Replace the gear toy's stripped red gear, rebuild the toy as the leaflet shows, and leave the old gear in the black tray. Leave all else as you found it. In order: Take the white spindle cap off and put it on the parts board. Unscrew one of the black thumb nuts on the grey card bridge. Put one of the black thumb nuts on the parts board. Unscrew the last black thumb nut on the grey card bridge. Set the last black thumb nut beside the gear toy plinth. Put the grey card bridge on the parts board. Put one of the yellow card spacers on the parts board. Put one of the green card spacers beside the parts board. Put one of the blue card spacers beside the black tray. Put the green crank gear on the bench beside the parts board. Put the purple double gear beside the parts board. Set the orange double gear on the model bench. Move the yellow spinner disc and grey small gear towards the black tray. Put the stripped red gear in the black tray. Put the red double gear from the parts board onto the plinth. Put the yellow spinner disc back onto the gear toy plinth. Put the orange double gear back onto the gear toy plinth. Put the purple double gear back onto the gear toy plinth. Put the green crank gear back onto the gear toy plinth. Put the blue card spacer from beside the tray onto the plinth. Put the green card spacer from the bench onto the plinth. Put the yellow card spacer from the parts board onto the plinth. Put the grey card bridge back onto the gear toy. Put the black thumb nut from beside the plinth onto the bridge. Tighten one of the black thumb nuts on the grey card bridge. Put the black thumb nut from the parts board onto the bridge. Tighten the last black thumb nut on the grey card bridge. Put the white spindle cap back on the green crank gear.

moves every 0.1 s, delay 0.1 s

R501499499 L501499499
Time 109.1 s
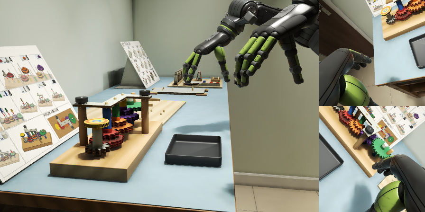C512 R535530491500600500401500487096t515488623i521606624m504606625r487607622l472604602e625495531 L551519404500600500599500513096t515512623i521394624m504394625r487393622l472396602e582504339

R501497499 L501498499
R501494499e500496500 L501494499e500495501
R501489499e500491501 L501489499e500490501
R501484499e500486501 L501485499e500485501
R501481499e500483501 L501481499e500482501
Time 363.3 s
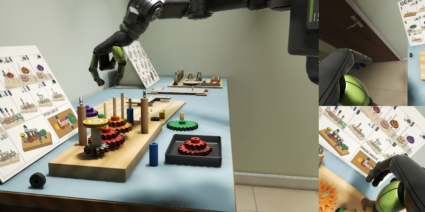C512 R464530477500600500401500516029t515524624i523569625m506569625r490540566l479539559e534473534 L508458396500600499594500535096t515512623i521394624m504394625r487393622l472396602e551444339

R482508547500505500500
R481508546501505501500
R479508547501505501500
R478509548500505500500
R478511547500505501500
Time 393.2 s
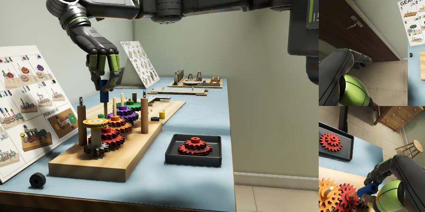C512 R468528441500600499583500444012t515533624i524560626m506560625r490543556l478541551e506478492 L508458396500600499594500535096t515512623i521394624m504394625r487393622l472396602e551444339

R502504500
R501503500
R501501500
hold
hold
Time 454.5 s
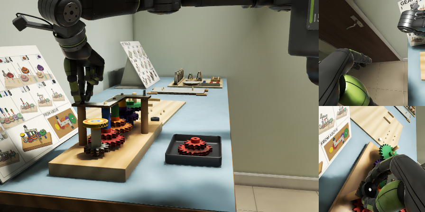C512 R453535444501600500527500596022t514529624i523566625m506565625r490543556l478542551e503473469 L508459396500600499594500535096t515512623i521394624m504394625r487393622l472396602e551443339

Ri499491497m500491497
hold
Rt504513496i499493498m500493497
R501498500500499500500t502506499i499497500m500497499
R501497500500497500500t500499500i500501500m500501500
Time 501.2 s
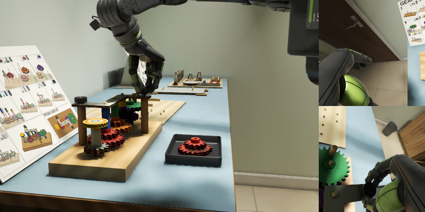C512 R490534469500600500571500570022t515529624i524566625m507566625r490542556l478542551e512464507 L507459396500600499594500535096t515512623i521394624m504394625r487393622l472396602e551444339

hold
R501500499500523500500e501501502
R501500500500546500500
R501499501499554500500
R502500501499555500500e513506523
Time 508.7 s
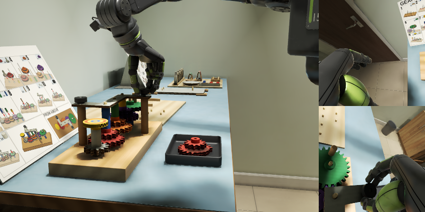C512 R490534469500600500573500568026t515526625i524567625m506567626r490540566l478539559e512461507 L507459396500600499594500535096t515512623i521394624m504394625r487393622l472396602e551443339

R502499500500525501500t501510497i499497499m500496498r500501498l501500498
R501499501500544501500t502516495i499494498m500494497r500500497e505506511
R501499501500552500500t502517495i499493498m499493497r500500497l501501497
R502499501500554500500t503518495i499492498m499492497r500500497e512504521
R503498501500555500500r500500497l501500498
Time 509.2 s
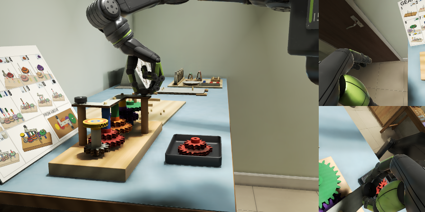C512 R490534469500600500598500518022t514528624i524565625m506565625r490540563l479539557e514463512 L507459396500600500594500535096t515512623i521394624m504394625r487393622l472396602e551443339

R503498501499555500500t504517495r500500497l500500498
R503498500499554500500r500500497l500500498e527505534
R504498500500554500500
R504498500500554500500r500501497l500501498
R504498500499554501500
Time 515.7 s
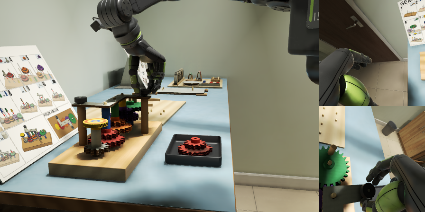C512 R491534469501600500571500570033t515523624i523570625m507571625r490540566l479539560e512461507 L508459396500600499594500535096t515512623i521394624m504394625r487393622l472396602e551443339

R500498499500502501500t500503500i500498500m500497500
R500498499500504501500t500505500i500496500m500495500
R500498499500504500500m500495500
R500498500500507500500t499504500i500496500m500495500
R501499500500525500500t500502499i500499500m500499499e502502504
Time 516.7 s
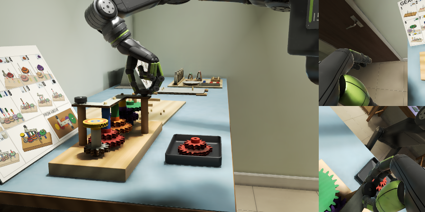C512 R490534469500600500600500496022t515529624i524566625m506566625r490540563l479539557e515463514 L507459396500600499594500535096t515512623i521394624m504394625r487393622l472396602e551443339

R503498501499554501500r500500497l500500498
R503498501500554500500r500500497l500500498
R503499500500553500500
R503499500500553501500r500501497l500501498
R503499500499552501500
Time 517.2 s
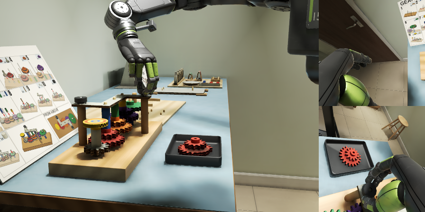C512 R490534469500600501540500408022t514529624i524565625m506566625r490540559l479539553e536467536 L507459396500600499594500535096t515512623i521394624m504394625r487393622l472396602e551443339

R503500500499550501500
R503500500500545501500r500501499l500501499
R503500499500539500500
R503500499500536500500
R503500499500535501500r499501499l500501499
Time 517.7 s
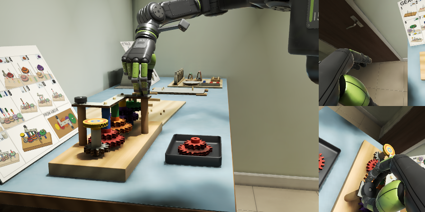C512 R490534469500600500456500410022t515529624i524566625m506566625r490541557l478541551e551471544 L508459396500600499594500535096t515512623i521394624m504394625r487393622l472396602e551443339

R503500499501535501500
R503500498501534500500
R503500498500535500500
R503500498501537501500
R502499498501539501500
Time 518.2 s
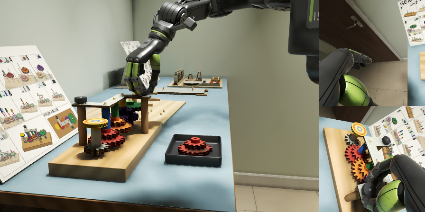C512 R490535469500600499410500457022t515529624i524566625m506566625r490542556l478542551e550470544 L508459396500600499594500535096t515512623i521394624m504394625r487393622l472396602e551443339

R502499498501544500500e465493482 Le500500501
R502499498501548500500
R501499498501551501500
R501499498501553500500e450491457
R500499499501554500500t504516496r500501500e455488455
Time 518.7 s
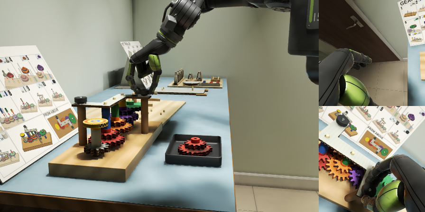C512 R489534469500600499406500534022t515529624i524565625m506566625r490542556l478542551e533468533 L508459396500600499594500535096t515512623i521394624m504394625r487393622l472396602e551443339

R500499499501554500500
R500499499501554500500
R501500499501552500500e479500469
R501500499501535500500
R501499499501514499500
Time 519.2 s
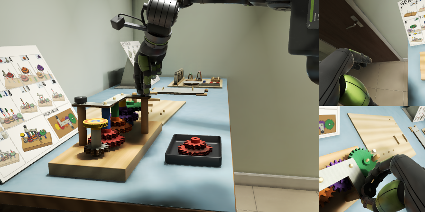C512 R490535469499600499480501598022t516529624i524565625m506565625r490543556l478542551e515465514 L508459396500600499594500535096t515512623i521394624m504394625r487393622l472396602e551443339

hold
hold
R501499499501498500500t502514496i499494498m500494498
R501499499501496500500t501506498i499497499m500498499
R501499500500496500500t500499500i500501500m500501500
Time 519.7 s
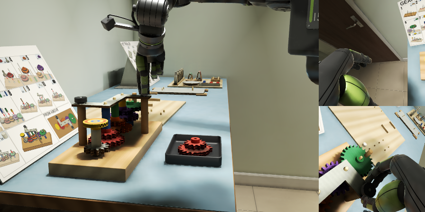C512 R490534469500600500491500600022t516529624i524566625m506565625r490543556l478542551e514465512 L508459396500600499594500535096t515512623i521394624m504394625r487393622l472396602e551443339

R501499500500493501500t500497500i500502500m500503500
R502499500500475501500t500496500i500504500m500504500e507496511
R503499500500456500500
R503499500500447500500i500501500m500501500
R502499500500446500500t499498500m500501500r500498503l500499501e531501539
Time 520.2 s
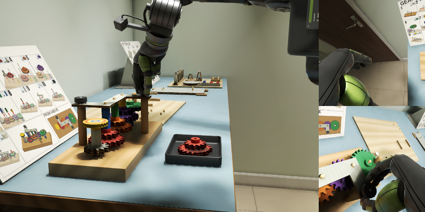C512 R490535469500600500454500589030t516524624i524570625m506570625r490543556l478542551e517464517 L507459396500600500594500535096t515512623i521394624m504394625r487393622l472396602e551443339

R502498500500446500500i500500501r500498506l501498505
R501498499500446501500i500501500r500498506l500498504
R501498499500449501500i500501500r500500502l501499506
R501498499500452500500r500500502l501499504
R501498499499456500500r500500502l501499504
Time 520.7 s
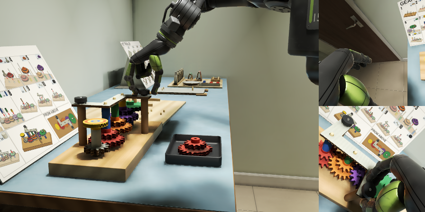C512 R490535469500600501400500499033t515523624i524570625m506570625r490540562l478540557e544469541 L508459396500600499594500535096t515512623i521394624m504394625r487393622l472396602e551443339

R502499500499460500500l500500502
R501499501499462500500r500500502l500500501
R501499501499464500500r500500502
R500498501499465500500
R500498500499465500500
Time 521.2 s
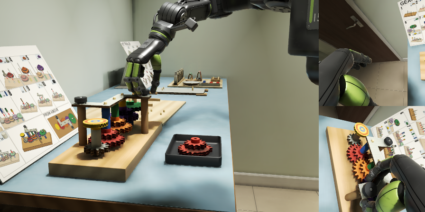C512 R490535469500600501427501432033t515523624i524571625m506571625r490540565l478539560e553472545 L508459396500600499594500535096t515512623i521394624m504394625r487393622l472396602e551443339

R500498500499465501500
R501499500500463501500
R502498500500462500500
R501498499500458500500
R501499499500452500500e465489478
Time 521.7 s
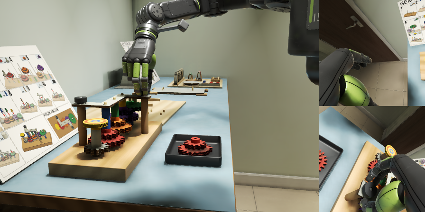C512 R490535469500600500480500402033t515522624i524571625m506571625r490540566l479539560e547470542 L508459396500600499594500535096t515512623i521394624m504394625r487393622l472396602e551443339

R501499499500448500500
R500499499500446500500
R501500499500446500500e462493465
R501498499500446500500
R501497500501446501500
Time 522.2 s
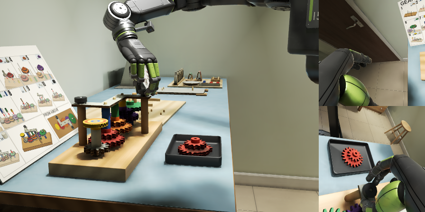C512 R490535469500600499570499428033t515522624i524571625m506571625r490540566l479539560e526466528 L507459396500600499594500535096t515512623i521394624m504394625r487393622l472396602e551443339

R501498499501446501500e474497466
R501499499501446500500e478492467
R501499499501446500500
R502499499501446501500e487493476
R502499499501446501500
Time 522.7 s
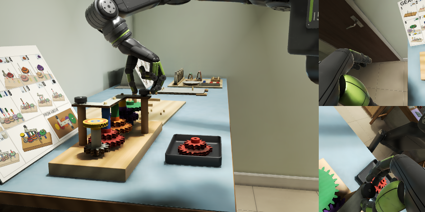C512 R490534469501600499598500522033t515522624i524571625m506571625r490540566l479539560e514463511 L507459396500600499594500535096t515512623i521394624m504394625r487393622l472396602e551443339

R502499500501462501500
R501499499501484501500
hold
hold
R501500499500503500500t500502500i500498500m500499500
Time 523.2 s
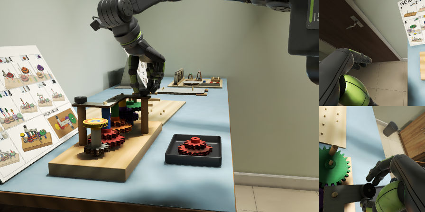C512 R490534469500600500571500570033t515522624i524571625m506571625r490540566l479539560e512461507 L508459396500600499594500535096t515512623i521394624m504394625r487393622l472396602e551443339

R502500499500504500500t500505500i500496500m500496500
R502499500500504500500i500496500
R502499500500508500500t500504500i500496500m500496500e500497499
R501499500500525500500t500501500i500499500m500500501
R501498500500544500500t501508498i499497499m500498499r500500499l500500499
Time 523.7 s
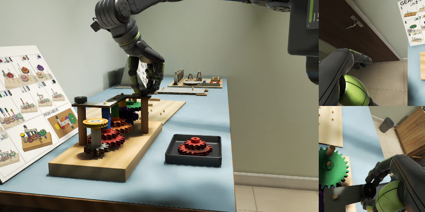C512 R490535469500600500580500560025t515526624i524566625m506566625r490540566l479539560e512461507 L508459396500600499594500535096t515512623i521394624m504394625r487393622l472396602e551443339

R501498501500553500500t502514496i499494498m500495498r500500497l501500497e509507518
R502498501500554500500t502516495i499493498m500494497
R503498501500554500500t503516496i499492498m500493498r500500497l501501497e518503528
R503498501499554501500r500500497l501501497
R503498501499554501500
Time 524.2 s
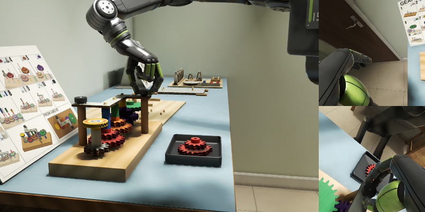C512 R490535469500600500594500466022t514529624i524565625m506566625r490540562l479540556e520464521 L507459396500600499594500535096t515512623i521394624m504394625r487393622l472396602e551443339

R503498501500554500500r500500497l500500498
R503499500500554500500e535504533
R503499500500554500500r500501497l500500498
R503499500499552501500
R503499499499549501500
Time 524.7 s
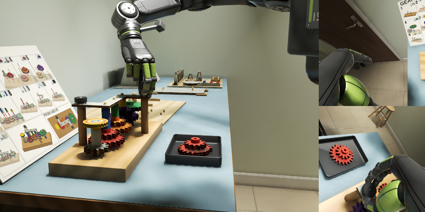C512 R490535469500600501529500404022t513529624i524565625m506566625r490540558l479540553e536466535 L508459396500600499594500535096t515512623i521394624m504394625r487393622l472396602e551443339

R503499499500544501500t505515496m499492497r500501499l500501499
R503499499500539500500
R503499499500537500500
R503499498500536501500r499501499l500501499
R503499498500535501500
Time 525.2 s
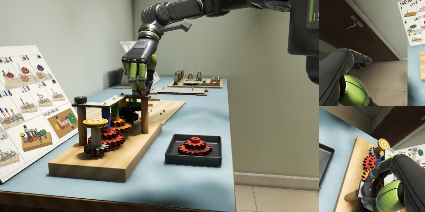C512 R490535469501600500444500417022t515529624i524566625m506566625r490542557l478541552e552471545 L507459396500600499594500535096t515512623i521394624m504394625r487393622l472396602e551443339

R503499498500534500500
R502500498501535500500
R502500498501537501500
R502499498501539501500
R502499498500543501500
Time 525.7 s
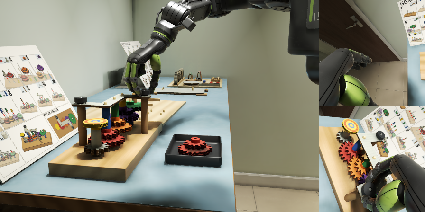C512 R489535469500600500407500464022t515529624i524566625m506565625r490542556l478542551e550471544 L508459396500600499594500535096t515512623i521394624m504394625r487393622l472396602e551443339

R502500498500547500500e456491474 Le500500501
R501499498501550500500
R501499498501552500500
R500500497501554500500t502515495m500494498r500501500e454491455
R500499498501554500500
